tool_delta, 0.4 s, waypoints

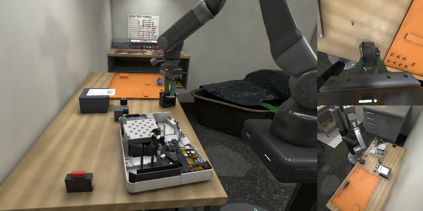R 65 307 847, 0 100 -1, -50 0 87, 36. Camera 379, 2 41 91, 100 -5 0

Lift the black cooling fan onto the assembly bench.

R500498499500500500490
